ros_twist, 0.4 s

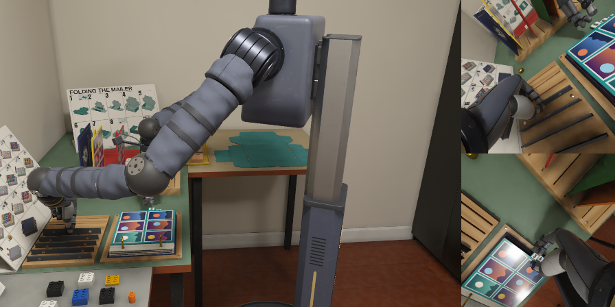R 422 98 61, -38 64 -66, 34 -57 -75, 18, tips 15 31 125, 24 64 126, 6 64 126, -10 42 60, -22 40 55. L 562 291 33, 0 0 -100, -44 90 0, 0, tips 15 -40 124, 16 -54 125, 6 -44 73, -10 -40 65, -21 -40 59. Base. Camera -174 1056 631, 30 -89 -35, -94 -33 2

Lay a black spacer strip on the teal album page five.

right_twist: {linear: {x: 0.036, y: -0.074, z: 0.164}, angular: {x: -0.01, y: -0.01, z: -0.16}}
right_gripper: {position: 0.018}
right_thumb: {thumb_x: 0.000, thumb_y: 0.000, thumb_z: 0.000}
right_index: {index_x: -0.001, index_y: -0.004, index_z: 0.000}
right_middle: {middle_x: 0.000, middle_y: 0.000, middle_z: 0.000}
right_ring: {ring_x: 0.000, ring_y: -0.001, ring_z: 0.011}
right_little: {little_x: 0.001, little_y: -0.003, little_z: 0.009}
left_twist: {linear: {x: -0.063, y: 0.026, z: 0.106}, angular: {x: -0.28, y: 0.54, z: 0.75}}
left_gripper: {position: 0.000}
left_thumb: {thumb_x: 0.000, thumb_y: -0.004, thumb_z: -0.001}
left_index: {index_x: 0.000, index_y: 0.003, index_z: -0.001}
left_middle: {middle_x: 0.000, middle_y: 0.000, middle_z: -0.009}
left_ring: {ring_x: 0.000, ring_y: 0.001, ring_z: -0.009}
left_little: {little_x: 0.002, little_y: -0.001, little_z: -0.006}
cmd_vel: {linear: {x: 0.000, y: 0.000}, angular: {z: 0.000}}
